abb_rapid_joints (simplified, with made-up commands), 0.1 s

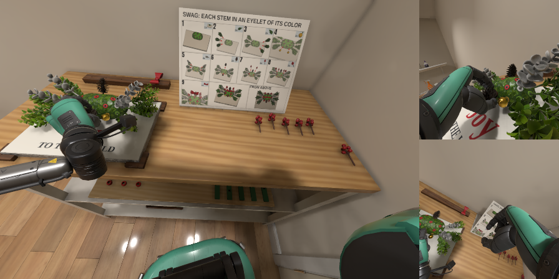R joints 152 -3 -88 60 88 -106 78, 521 74 1196, 9 -2 -100, 93 -35 9, 10, tips 15 29 124, 15 65 125, 6 44 74, -10 40 66, -21 39 59. L joints 96 57 -104 127 -12 -97 121, 591 229 858, 75 17 -64, -51 -49 -71, 25, tips 14 -27 124, 23 -64 124, 6 -71 125, -10 -43 56, -22 -42 51. Torso joints 132. Base. Head -14 36. Camera 203 -21 1158, 59 -20 -78, -23 -97 7
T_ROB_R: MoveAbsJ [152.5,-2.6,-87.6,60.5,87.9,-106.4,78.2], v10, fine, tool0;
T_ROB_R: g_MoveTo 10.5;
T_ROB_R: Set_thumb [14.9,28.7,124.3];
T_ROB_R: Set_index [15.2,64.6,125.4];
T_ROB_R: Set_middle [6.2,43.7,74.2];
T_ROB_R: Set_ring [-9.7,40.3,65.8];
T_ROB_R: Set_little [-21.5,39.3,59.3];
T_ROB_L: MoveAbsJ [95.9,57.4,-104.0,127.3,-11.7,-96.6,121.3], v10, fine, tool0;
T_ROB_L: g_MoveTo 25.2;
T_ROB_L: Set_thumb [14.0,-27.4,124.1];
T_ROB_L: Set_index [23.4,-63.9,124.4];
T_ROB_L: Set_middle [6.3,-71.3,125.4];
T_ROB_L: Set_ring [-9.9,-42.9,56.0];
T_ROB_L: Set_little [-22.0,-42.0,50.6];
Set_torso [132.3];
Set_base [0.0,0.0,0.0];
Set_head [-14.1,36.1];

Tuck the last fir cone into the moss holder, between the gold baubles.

T_ROB_R: MoveAbsJ [152.5,-2.7,-87.6,60.3,87.9,-106.4,78.2], v10, fine, tool0;
T_ROB_R: g_MoveTo 10.6;
T_ROB_R: Set_thumb [15.0,28.6,124.3];
T_ROB_R: Set_index [14.6,64.8,125.4];
T_ROB_R: Set_middle [6.6,42.8,73.6];
T_ROB_R: Set_ring [-9.8,40.4,65.0];
T_ROB_R: Set_little [-21.3,39.4,59.4];
T_ROB_L: MoveAbsJ [95.9,57.3,-104.0,127.0,-11.7,-96.5,121.3], v20, fine, tool0;
T_ROB_L: g_MoveTo 24.2;
T_ROB_L: Set_thumb [14.1,-26.3,124.1];
T_ROB_L: Set_index [23.4,-65.0,124.4];
T_ROB_L: Set_middle [6.3,-72.3,125.5];
T_ROB_L: Set_ring [-10.0,-43.1,56.0];
T_ROB_L: Set_little [-21.7,-42.0,50.5];
Set_base [0.1,-0.1,0.0];
Set_head [-14.2,36.1];
